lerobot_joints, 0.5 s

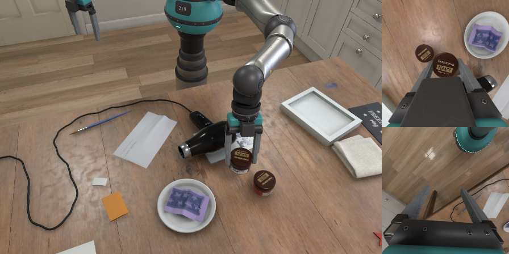R joints 100 66 -80 116 -78 105 -128, 342 -249 196, 0 0 -100, 0 100 0, 80. L joints 85 52 -80 59 74 -80 39, 548 419 105, 25 15 -96, 52 -86 0, 61. Torso joints 140. Camera 1024 499 744, -60 -29 -74, -45 89 1
{"right_j1.pos": 99.6, "right_j2.pos": 66.4, "right_j3.pos": -80.4, "right_j4.pos": 116.2, "right_j5.pos": -78.1, "right_j6.pos": 104.7, "right_j7.pos": -128.3, "right_grip.pos": 100, "left_j1.pos": 85.2, "left_j2.pos": 51.7, "left_j3.pos": -80.4, "left_j4.pos": 59.3, "left_j5.pos": 73.9, "left_j6.pos": -80.4, "left_j7.pos": 38.9, "left_grip.pos": 76, "t1.pos": 140.1}

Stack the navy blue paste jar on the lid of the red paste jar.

{"right_j1.pos": 99.6, "right_j2.pos": 66.4, "right_j3.pos": -80.4, "right_j4.pos": 116.2, "right_j5.pos": -78.1, "right_j6.pos": 104.7, "right_j7.pos": -128.4, "right_grip.pos": 100, "left_j1.pos": 84.4, "left_j2.pos": 51.9, "left_j3.pos": -77.9, "left_j4.pos": 44.7, "left_j5.pos": 75.2, "left_j6.pos": -77.5, "left_j7.pos": 24.0, "left_grip.pos": 63, "t1.pos": 140.1}
